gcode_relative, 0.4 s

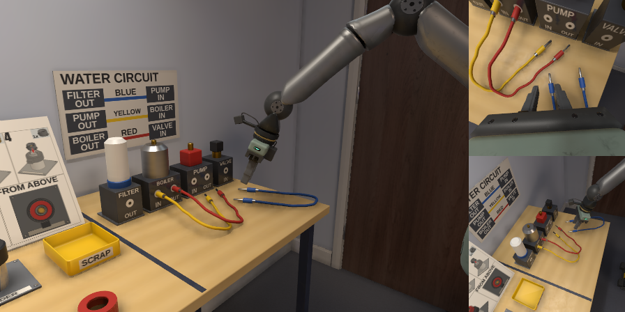R 658 189 84, 33 18 -93, 43 -90 -2, 32. Camera 105 876 386, 64 -73 -26, -75 -66 0

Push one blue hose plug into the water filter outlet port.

G91 G1 X-5.6 Y-11.2 Z-1.8 A-1.1 B0.2 C1.8 S32.2
